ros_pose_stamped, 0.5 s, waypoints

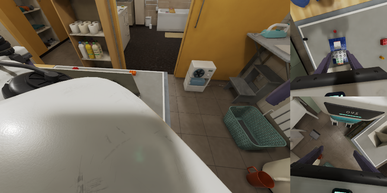R 304 -31 392, 0 0 -100, 1 100 0, 128. L -106 740 115, 0 0 -100, 72 69 0, 63. Base. Head 54 49. Camera 115 64 488, 38 54 -75, 81 -58 0
right_pose: {position: {x: 0.3036, y: -0.0315, z: 0.3918}, orientation: {x: -0.003, y: -1.000, z: -0.002, w: 0.000}}
right_gripper: {position: 0.1280}
left_pose: {position: {x: -0.1061, y: 0.7402, z: 0.1147}, orientation: {x: 0.394, y: 0.919, z: 0.002, w: 0.000}}
left_gripper: {position: 0.0627}
base: {forward: 0.0000, left: 0.0000, turn_left: 0.000}
head: {pan: 0.951, tilt: 0.851}

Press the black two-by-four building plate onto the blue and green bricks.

right_pose: {position: {x: 0.3035, y: -0.0317, z: 0.3913}, orientation: {x: -0.003, y: -1.000, z: -0.002, w: 0.000}}
left_pose: {position: {x: -0.1061, y: 0.7386, z: 0.1115}, orientation: {x: 0.394, y: 0.919, z: 0.002, w: 0.000}}
left_gripper: {position: 0.0527}
head: {pan: 0.948, tilt: 0.851}
